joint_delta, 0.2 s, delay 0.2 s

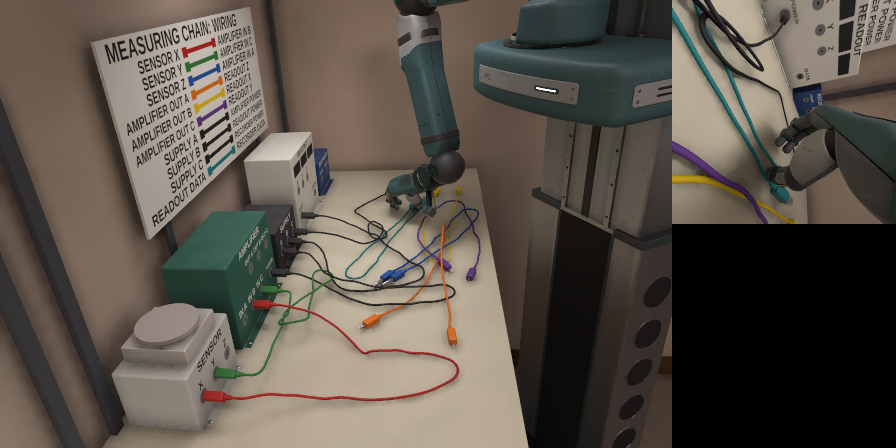R joints 83 89 113 -77 -40, 103 -419 18, -34 -46 -82, 62 -77 17, 30, tips 14 25 124, 24 71 126, 7 71 125. Torso joints 848. Base. Camera 641 651 567, -28 -85 -44, -93 35 -9

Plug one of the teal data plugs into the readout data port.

R516500507498500517t502487500i500505500m500505500 B500500500
